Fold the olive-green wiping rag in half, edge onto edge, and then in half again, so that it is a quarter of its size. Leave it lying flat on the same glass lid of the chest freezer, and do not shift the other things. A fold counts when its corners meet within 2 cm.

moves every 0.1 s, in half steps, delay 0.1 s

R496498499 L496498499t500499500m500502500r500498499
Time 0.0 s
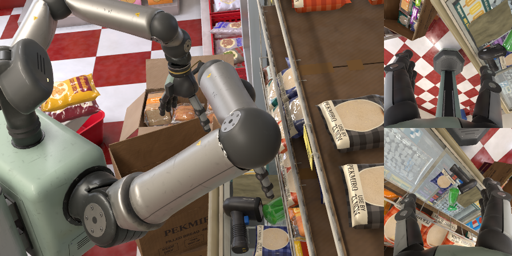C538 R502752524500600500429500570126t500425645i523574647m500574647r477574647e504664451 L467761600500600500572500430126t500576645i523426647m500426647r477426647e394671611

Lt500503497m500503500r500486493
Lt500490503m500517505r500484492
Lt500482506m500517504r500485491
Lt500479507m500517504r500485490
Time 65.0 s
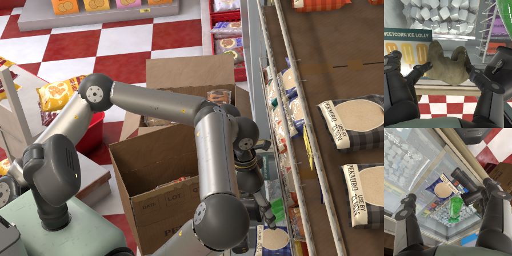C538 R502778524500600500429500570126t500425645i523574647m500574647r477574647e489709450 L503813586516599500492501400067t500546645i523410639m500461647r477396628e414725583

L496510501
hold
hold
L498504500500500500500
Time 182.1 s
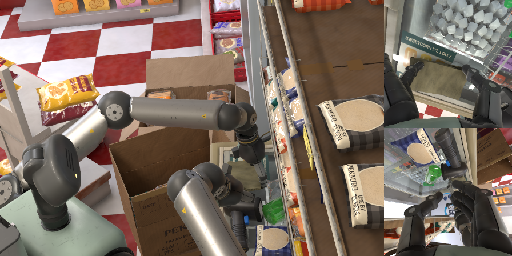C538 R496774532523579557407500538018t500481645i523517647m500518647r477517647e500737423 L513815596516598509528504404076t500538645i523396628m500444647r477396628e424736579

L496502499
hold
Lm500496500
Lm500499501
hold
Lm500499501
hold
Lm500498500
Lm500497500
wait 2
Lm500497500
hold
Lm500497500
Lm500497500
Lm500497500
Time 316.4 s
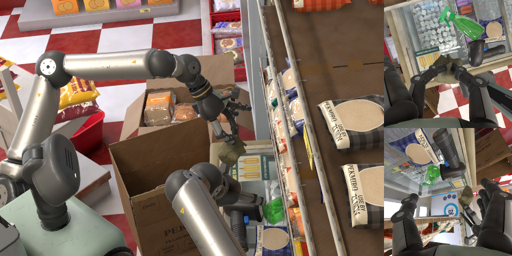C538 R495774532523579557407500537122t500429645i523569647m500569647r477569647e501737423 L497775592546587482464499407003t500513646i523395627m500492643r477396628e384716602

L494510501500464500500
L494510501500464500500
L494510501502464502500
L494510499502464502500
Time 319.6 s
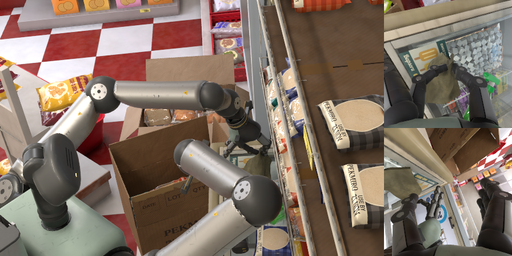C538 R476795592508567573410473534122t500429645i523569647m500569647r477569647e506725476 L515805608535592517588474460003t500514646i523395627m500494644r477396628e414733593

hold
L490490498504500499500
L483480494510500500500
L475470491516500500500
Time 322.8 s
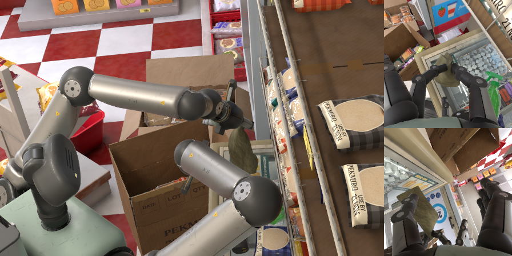C538 R476795591508567574410473534122t500429645i523569647m500569647r477569647e506725476 L503775605535575557586500448003t500514646i523395627m500493644r477396628e406713575

hold
hold
hold
hold
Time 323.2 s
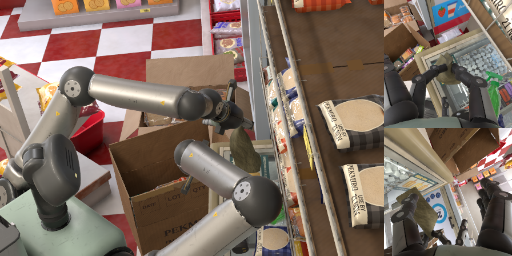C538 R476795591508567574410473534122t500429645i523569647m500569647r477569647e506725476 L503775605535575557586500448003t500514646i523395627m500493644r477396628e406713575

hold
hold
hold
hold
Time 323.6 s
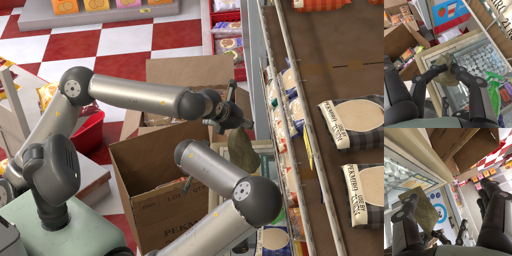C538 R476795591508567574410473534122t500429645i523569647m500569647r477569647e506725476 L503775605535575557586500448003t500514646i523395627m500493644r477396628e406713575

hold
hold
hold
hold
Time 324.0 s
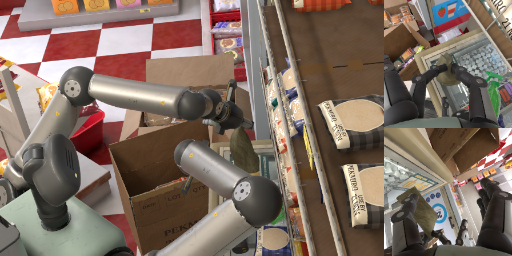C538 R476795591508567574410473534122t500429645i523569647m500569647r477569647e506725476 L503775605535575557586500448003t500514646i523395627m500493644r477396628e406713575

hold
hold
hold
hold
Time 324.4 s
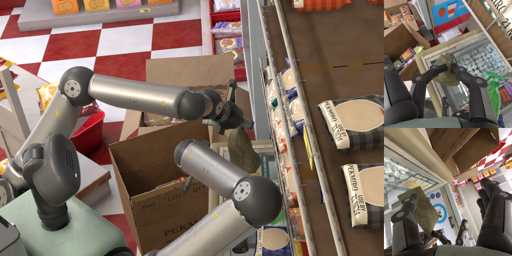C538 R476795591508567574410473534122t500429645i523569647m500569647r477569647e506725476 L503775605535575557586500448003t500514646i523395627m500493644r477396628e406713575

hold
hold
hold
hold
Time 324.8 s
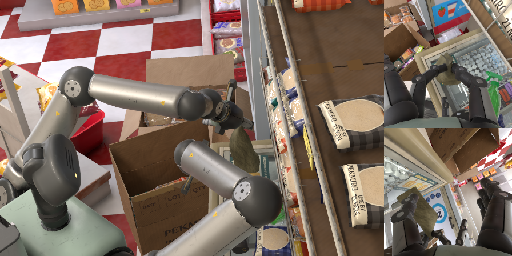C538 R476795591508567574410473534122t500429645i523569647m500569647r477569647e506725476 L503775605535575557586500448003t500514646i523395627m500493644r477396628e406713575

hold
hold
hold
hold
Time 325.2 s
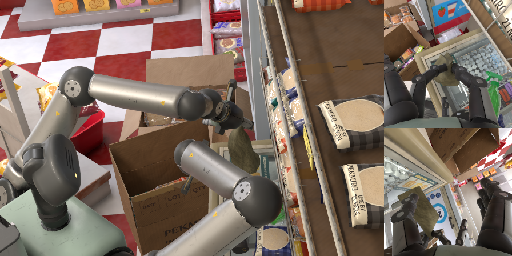C538 R476795591508567574410473534122t500429645i523569647m500569647r477569647e506725476 L503775605535575557586500448003t500514646i523395627m500493644r477396628e406713575

hold
hold
hold
hold
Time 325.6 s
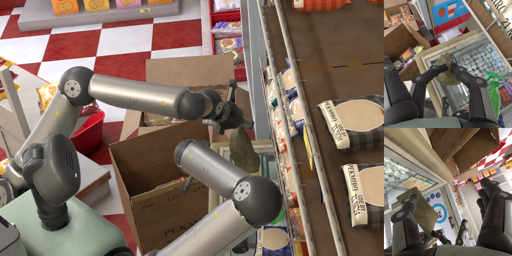C538 R476795591508567574410473534122t500429645i523569647m500569647r477569647e506725476 L503775605535575557586500448003t500514646i523395627m500493644r477396628e406713575

hold
hold
hold
hold
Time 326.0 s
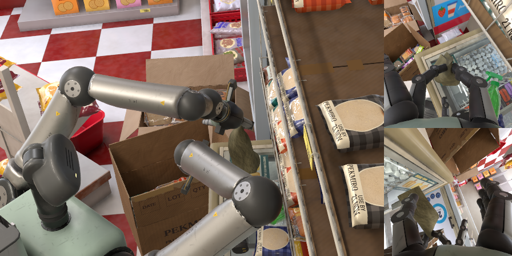C538 R476795591508567574410473534122t500429645i523569647m500569647r477569647e506725476 L503775605535575557586500448003t500514646i523395627m500493644r477396628e406713575

hold
hold
hold
hold
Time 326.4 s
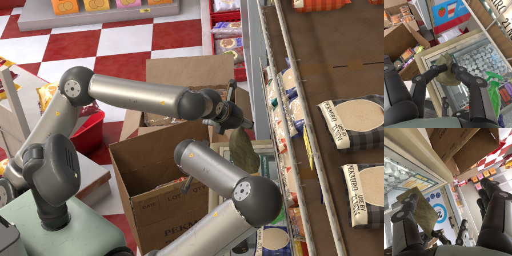C538 R476795591508567574410473534122t500429645i523569647m500569647r477569647e506725476 L503775605535575557586500448003t500514646i523395627m500493644r477396628e406713575

hold
hold
hold
hold
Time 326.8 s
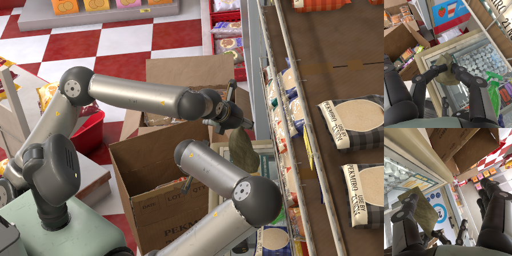C538 R476795591508567574410473534122t500429645i523569647m500569647r477569647e506725476 L503775605535575557586500448003t500514646i523395627m500493644r477396628e406713575

hold
hold
hold
hold
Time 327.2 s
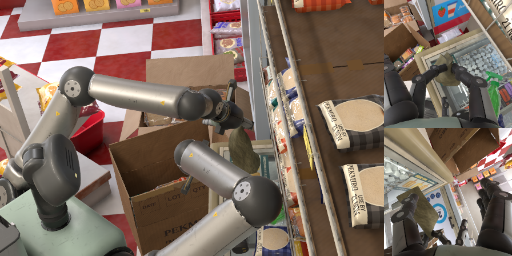C538 R476795591508567574410473534122t500429645i523569647m500569647r477569647e506725476 L503775605535575557586500448003t500514646i523395627m500493644r477396628e406713575

hold
hold
hold
hold
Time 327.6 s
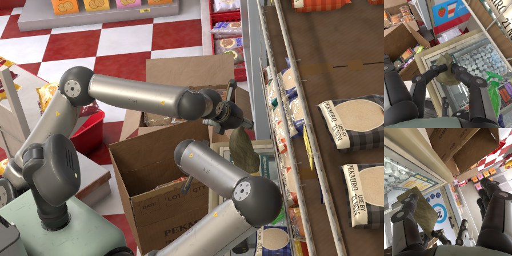C538 R476795591508567574410473534122t500429645i523569647m500569647r477569647e506725476 L503775605535575557586500448003t500514646i523395627m500493644r477396628e406713575

hold
hold
hold
hold
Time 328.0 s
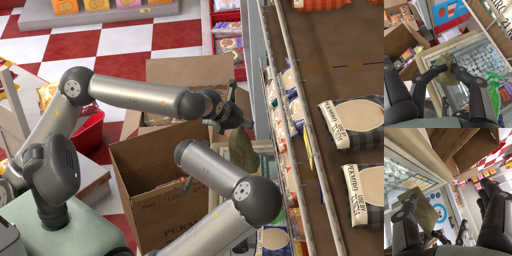C538 R476795591508567574410473534122t500429645i523569647m500569647r477569647e506725476 L503775605535575557586500448003t500514646i523395627m500493644r477396628e406713575

hold
hold
L488496508498510502500
L479494514495518503500
L470492524493524505500
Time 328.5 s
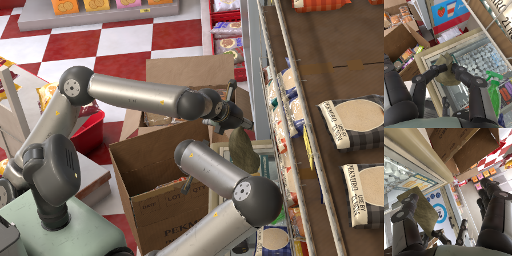C538 R476795591508567574410473534122t500429645i523569647m500569647r477569647e506725476 L503775605536575555584500446003t500514646i523395627m500493644r477396628e404713576

L465492527492530507500
L466492525490532508500
L469492520490532508500
L474492517494532509500
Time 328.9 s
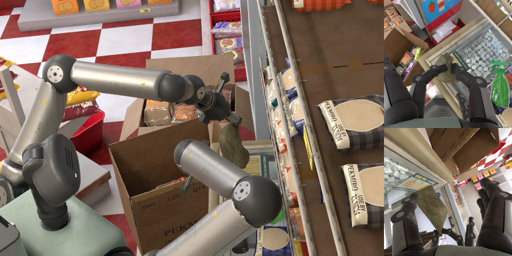C538 R476795592508567574410473534122t500429645i523569647m500569647r477569647e506725476 L496774610542580543571500430003t500514646i523395627m500493644r477396628e392710588

L477494513496532509500
L481494512494532509500
L481496510494532509500
L481496510496532509500
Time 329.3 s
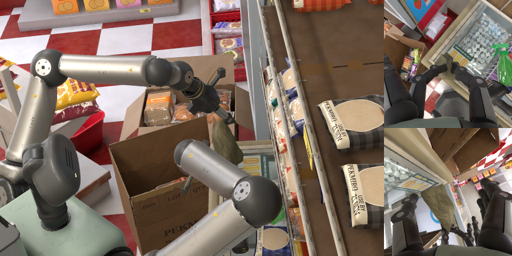C538 R476795591508567574410473534122t500429645i523569647m500569647r477569647e506725476 L492773613545584529552501415003t500514646i523395627m500494644r477396628e383711596

L482494508496532509500
L482494508494532509500
L482496508494534509500
L482496506496532507500
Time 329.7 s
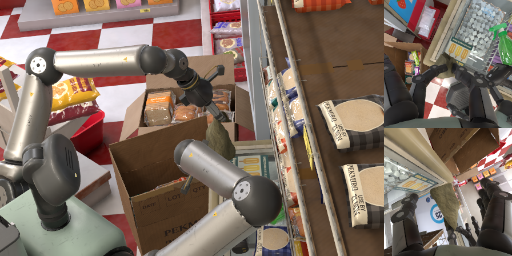C538 R476795591508567574410473534122t500429645i523569647m500569647r477569647e506725476 L488773615545588514530501404003t500514647i523395627m500494644r477396628e379712599

L483496504498532508500
L485496503498532508500
L487496503500532508500
L487498503502532509500
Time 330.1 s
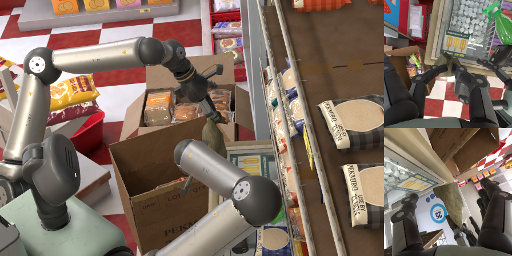C538 R476795592508567573410473534122t500429645i523569647m500569647r477569647e506725476 L485772616541591502505500400003t500514647i523395627m500494643r477396628e378712601

L488498499502534509500
L488496499502534509500
L486496499502532509500
L488498499502532509500
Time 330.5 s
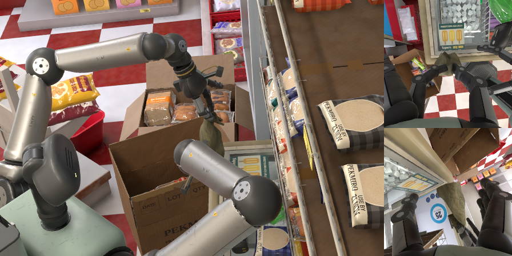C538 R476795592508567573410473534122t500429645i523569647m500569647r477569647e506725476 L482772616534594494480501402003t500514647i523395627m500494643r477396628e380711598

L488498499502532509500
L490498498502532509500
L488496497502530509500
L490496498501518506500
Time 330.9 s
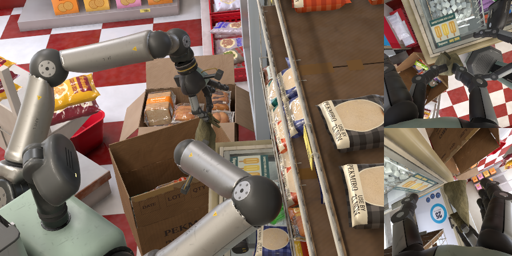C538 R476795592508567573410473534122t500429645i523569647m500569647r477569647e506725476 L480772616526596488457501410003t500514647i523395627m500494643r477396628e384710593

L494498499500506502500
hold
hold
hold
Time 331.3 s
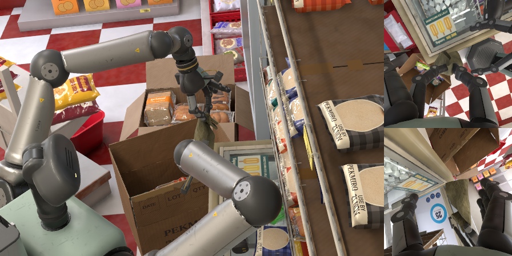C538 R476795592508567573410473534122t500429645i523569647m500569647r477569647e506725476 L479772616522597486449499414003t500514647i523395627m500494643r477396628e385708590

hold
L498498498
L500498498
hold
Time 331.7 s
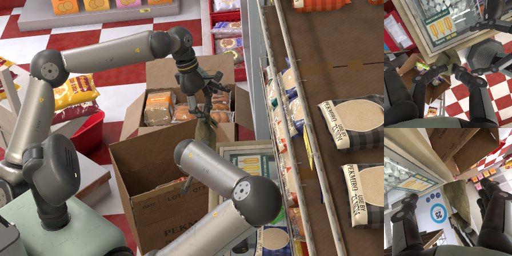C538 R476795592508567573410473534122t500429645i523569647m500569647r477569647e506725476 L479772616522597486450499414003t500514647i523395627m500494643r477396628e385708590

hold
hold
hold
hold
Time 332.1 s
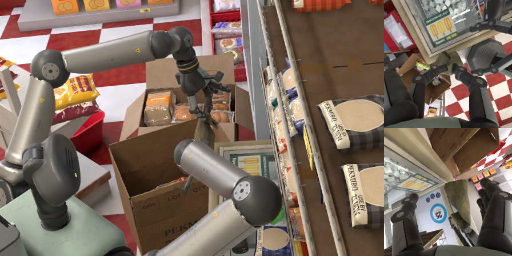C538 R476795592508567573410473534122t500429645i523569647m500569647r477569647e506725476 L479772616522597486450499414003t500514647i523395627m500494643r477396628e386708590

hold
hold
hold
hold
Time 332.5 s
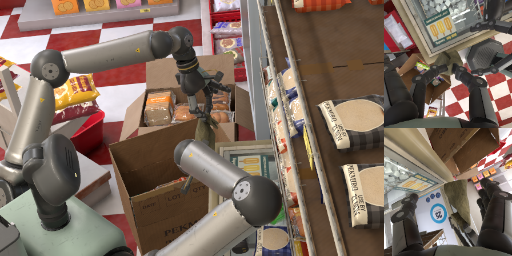C538 R476795592508567573410473534122t500429645i523569647m500569647r477569647e506725476 L479772616522597486450499414003t500514647i523395627m500494643r477396628e386708590

hold
hold
hold
hold
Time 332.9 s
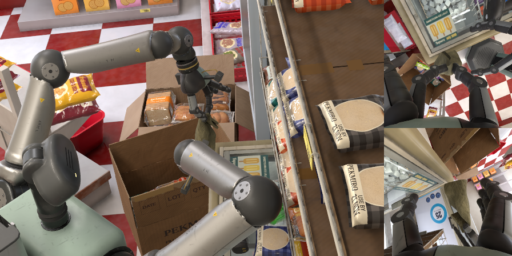C538 R476795592508567573410473534122t500429645i523569647m500569647r477569647e506725476 L479772616522597486450499414003t500514647i523395627m500494643r477396628e386708590

hold
hold
hold
hold
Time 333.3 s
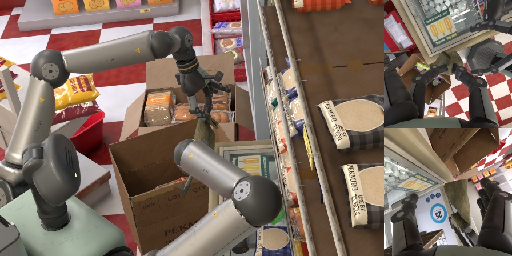C538 R476795592508567573410473534122t500429645i523569647m500569647r477569647e506725476 L479772616522597486450499414003t500514647i523395627m500494643r477396628e386708590

hold
hold
hold
hold
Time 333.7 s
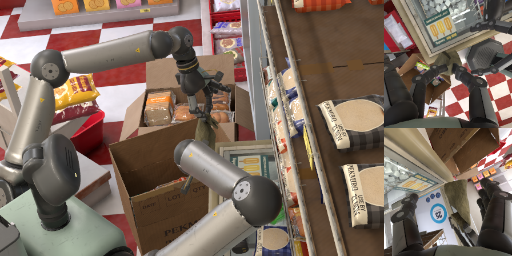C538 R476795592508567573410473534122t500429645i523569647m500569647r477569647e506725476 L479772616522597486450499414003t500514647i523395627m500494643r477396628e386708590

hold
hold
hold
R500490482
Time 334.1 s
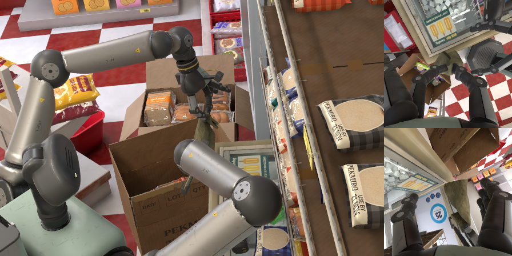C538 R476795592508567573410473534122t500429645i523569647m500569647r477569647e506725476 L479772616522597486450499414003t500514647i523395627m500494643r477396628e386708590

R504480462498498498500 L498498498500500498500
R509470442497498493500 L505498497496496491500
R511466431498500491500 L513498499492492482500
R512464425495500493500e499506422 L516500501489488477500
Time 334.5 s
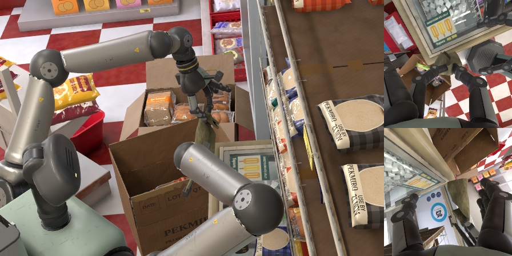C538 R477792584508568573409475534122t500429645i523569647m500569647r477569647e506724468 L480772616525596486451500413003t500514647i523395627m500494643r477396628e384709592

R512464425495498493500 L518498502487488475500
R515464421495498493500 L520500500488488473500
R519466422493500492500 L521498498488488473500
R523470423490502492500 L519498498488488473500
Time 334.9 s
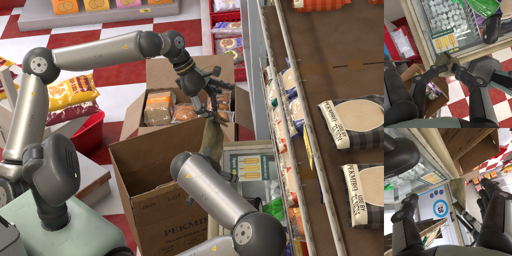C538 R481784568512569572408481533122t500429645i523569647m500569647r477569647e505726449 L485772616543588481458501409003t500514647i523395627m500494643r477396628e375713603

R527476422486502491500 L518500500488488473500
R527478422486502491500e492522445 L515500499488488471500
R529478424486502491500e492524451 L513500497490490469500
R531480425486502491500e491524457 L513502495492490470500
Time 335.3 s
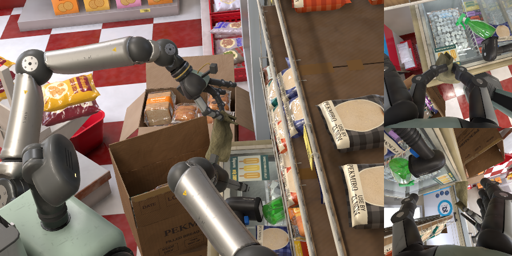C538 R487779550517573566407490535122t500429645i523569647m500569647r477569647e503731434 L490771616562575478467500406003t500514647i523395627m500494644r477396628e367720613

R530480427486504491500 L513504495492490472500
R523482440489504494500 L513502495492490472500e471534528
R518488457491502494500 L511502494490490471500e474534525
R509492475 L511502494490490469500
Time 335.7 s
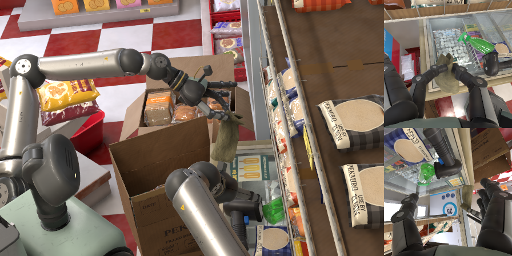C538 R493775537522577560407497537122t500429645i523569647m500569647r477569647e501736424 L493772615576561479473501404003t500514647i523395627m500494644r477396628e359728620

R502496492 L509504496492490470500
L509504496492492470500
L510504494492492470500
L510504494495492468500
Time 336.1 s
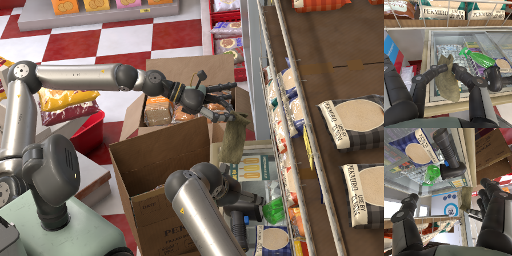C538 R495774532523579557407500538122t500429645i523569647m500569647r477569647e500737423 L497772614590539483481500402003t500514647i523395627m500494644r477396628e355736626

L510504494495494468500
L508504493495494468500
L508506493495494468500
L508504493497494469500
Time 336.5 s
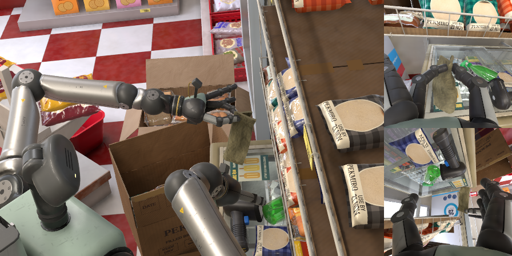C538 R495774532524579557407500538122t500429645i523569647m500569647r477569647e500737423 L499773613597519486486500401003t500514647i523395627m500493644r477396628e354746630

L506506493496494471500
L503502497496496481500
hold
hold
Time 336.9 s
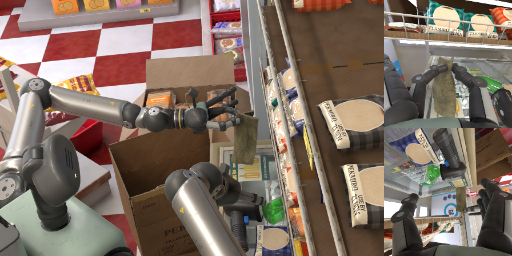C538 R495774532523579557407500538122t500429645i523569647m500569647r477569647e500737423 L501774613600497490490499400003t500514646i523395627m500493644r477396628e357756633

hold
hold
hold
hold
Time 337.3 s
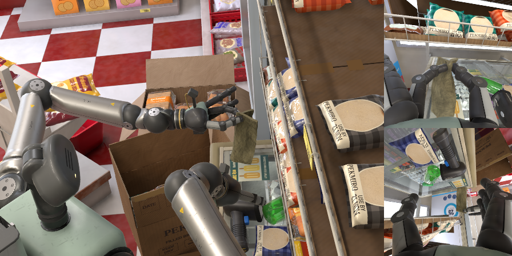C538 R495774532524579557407500538122t500429645i523569647m500569647r477569647e500737423 L501774613599496490490499400003t500514646i523395627m500493644r477396628e357756634

hold
hold
hold
hold
